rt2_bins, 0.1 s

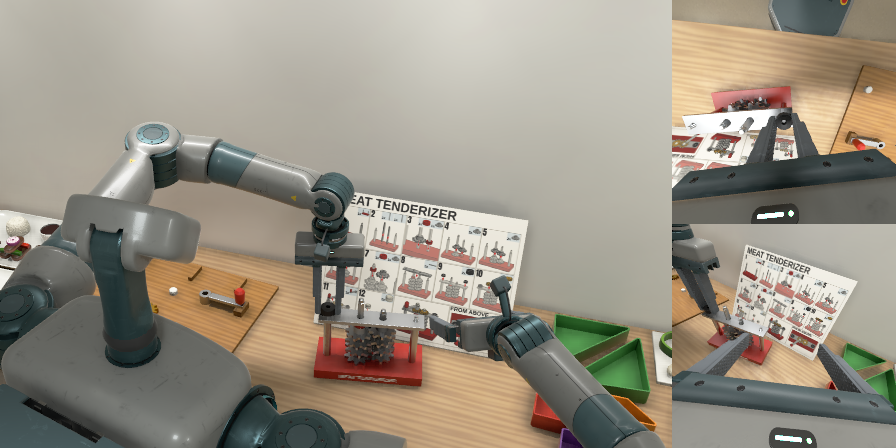R 608 -273 228, 65 53 -54, 63 -78 0, 128. L 581 10 154, 0 0 -100, -47 88 0, 28. Base. Camera -460 -565 1169, 73 39 -57, 49 -87 2

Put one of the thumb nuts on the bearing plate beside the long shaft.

0 128 128 128 128 128 128 0 127 128 128 128 128 86 255 128 128 128
